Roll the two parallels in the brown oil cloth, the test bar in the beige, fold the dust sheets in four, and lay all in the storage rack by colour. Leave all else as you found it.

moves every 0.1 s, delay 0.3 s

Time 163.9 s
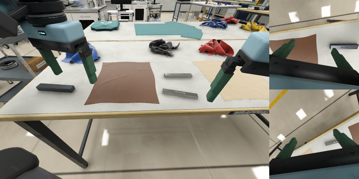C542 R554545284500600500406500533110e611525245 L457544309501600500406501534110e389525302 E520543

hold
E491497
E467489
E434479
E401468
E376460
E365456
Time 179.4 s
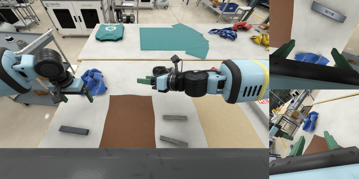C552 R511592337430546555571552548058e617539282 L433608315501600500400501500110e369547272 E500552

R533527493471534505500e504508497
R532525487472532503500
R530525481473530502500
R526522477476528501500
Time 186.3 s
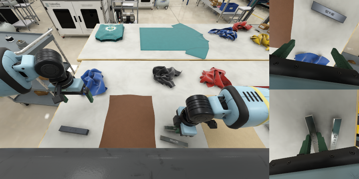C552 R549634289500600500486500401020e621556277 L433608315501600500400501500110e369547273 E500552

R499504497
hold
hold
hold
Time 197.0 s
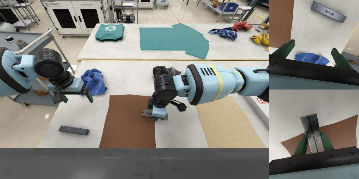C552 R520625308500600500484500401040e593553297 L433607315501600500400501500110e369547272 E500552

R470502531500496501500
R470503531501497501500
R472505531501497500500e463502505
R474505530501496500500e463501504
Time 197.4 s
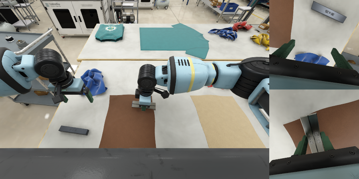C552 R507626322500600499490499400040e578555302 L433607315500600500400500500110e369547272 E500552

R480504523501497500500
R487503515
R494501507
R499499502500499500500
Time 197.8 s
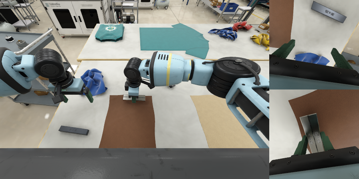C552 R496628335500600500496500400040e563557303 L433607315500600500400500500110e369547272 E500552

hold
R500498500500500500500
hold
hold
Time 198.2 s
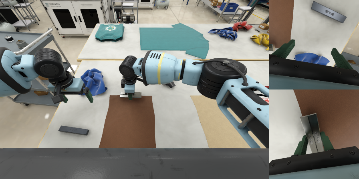C552 R493629337500600500497500400040e560557303 L433607315501600500400501500110e369547272 E500552

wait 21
R499503500
R499507500
R498510500
R498508501
R498505500
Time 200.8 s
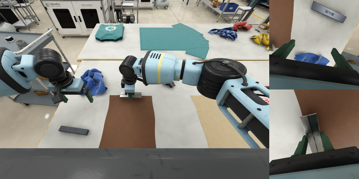C552 R493630337500600500497500400040e559558303 L433607315501600500400501500110e369547272 E500552

hold
hold
hold
hold
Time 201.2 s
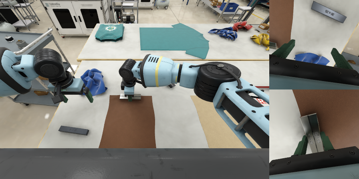C552 R492634338500600500497500400040e558560302 L433607315501600500400501500110e369547272 E500552

hold
R500499500
R500500500
R499501500
R499501500
hold
R500500500
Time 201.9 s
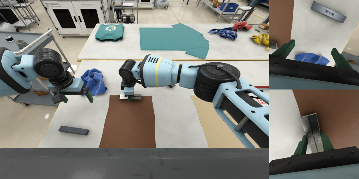C552 R492634338500600500497500400040e558561302 L433607315501600500400501500110e369547272 E500552

R500501500
R500502500
hold
hold
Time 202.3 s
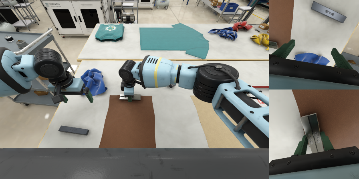C552 R492635338500600500497500400040e557561302 L433607315501600500400501500110e369547272 E500552

R500500500
hold
hold
hold
hold
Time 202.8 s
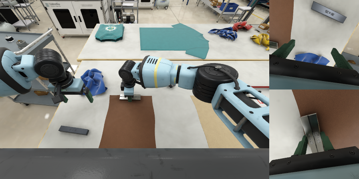C552 R492635338500600500497500400040e557561302 L433607315501600500400501500110e369547272 E500552

hold
hold
hold
hold
R500500500500500500514
R500500500500500500510
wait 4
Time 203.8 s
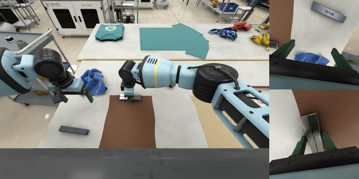C552 R492635338500600500497500400050e557561302 L433607315501600500400501500110e369547272 E500552

R500495500 L501501497500503500497
R501489500 L502503493500508500489
R501483498 L504505488500513500500
R502481495500500500503 L507507485500517500493
R505484490 L508507484500519500500
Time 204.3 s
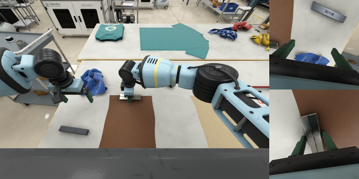C552 R492634338500600500497500400050e558560302 L433608314501600500400501504101e368548272 E500552

R508488485500500500496 L509506485500519500492
R512491479 L510506485500519500500
R515492474500500500497 L512506484500519500493
R517492470e526492498 L514505483500519500500
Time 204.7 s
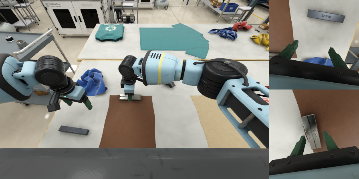C552 R494627335500600500497500400053e563556303 L436610308501600500404500529085e368549272 E500552

R517492466e525492498 L515504483500520500493
R518494464499500500500e525495497 L515505484500520500500e508500509
R518498463499500500497e524498496 L516507483499519500493
R516498466499500500507 L517506483500519500500
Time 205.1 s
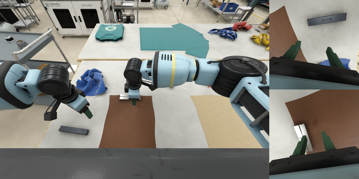C552 R500623323500600501497501400045e574554303 L441613301501600500417500555071e370551274 E500552

R514501466 L516508482500519500493
R512502464 L518508482500519500500
R510504461500500500497 L521509481500519500494
R509505461500499500507 L522511481500519500500
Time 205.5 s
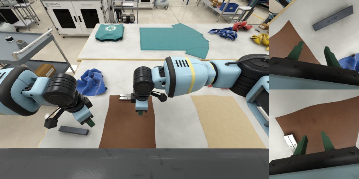C552 R507622307500600500497500400042e584553300 L448616293500600500437500577057e374552278 E500552

R508506462 L522512482500519500494
R506508465e500505499 L520512483500519500500
R504509469499500500497 L517513483500520500494
R503510475 L513513486500519500500
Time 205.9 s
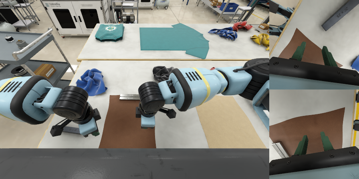C552 R511623291500600501497501400039e587556299 L457620285500600500462500592044e382556285 E500552

R503511482 L510515489499517500500
R503512488 L507516492499512500500e509506505
R502513493 L504516495500508500500
R501512496 L502513497500505500500
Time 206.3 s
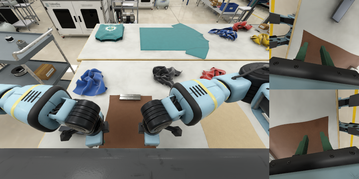C552 R513628278499600500497500400036e586559299 L464626279500600500490500599038e389561289 E500552

R501509499 L500510498500502499503
R501505500 L499505499
L499502500500500500496
L500500500
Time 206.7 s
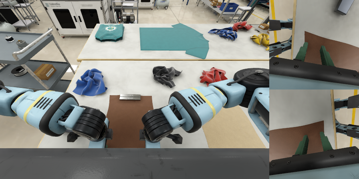C552 R514633275500600500497500400036e586563298 L466632277500600499501501600038e391563290 E500552

hold
hold
hold
R500501500
